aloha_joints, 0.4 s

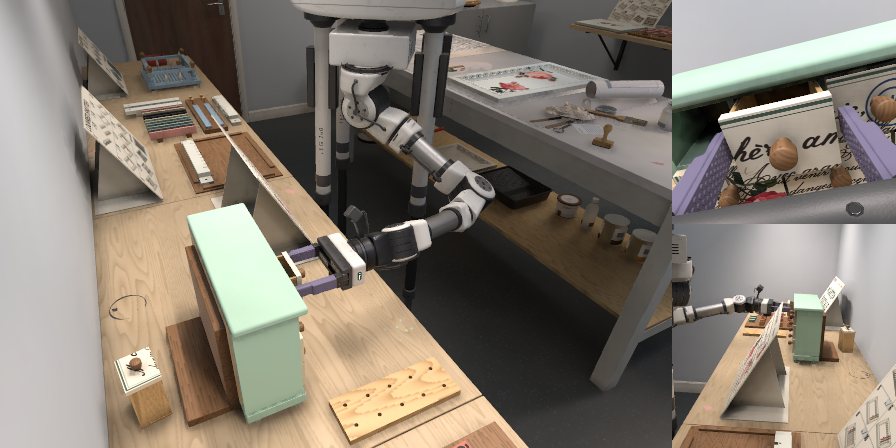R joints -77 61 88 110 56 25 60, 811 -21 192, 63 -77 -1, -77 -63 0, 82. Torso joints 683. Base. Camera 1406 208 718, -81 -20 -55, -24 97 0
[-1.347, 1.057, 1.529, 1.918, 0.976, 0.431, 1.040, 0.75, 0.683, 0.000, 0.000, 0.000]

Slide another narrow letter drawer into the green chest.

[-1.391, 1.044, 1.527, 1.932, 0.966, 0.468, 1.053, 0.75, 0.683, 0.000, 0.000, 0.000]
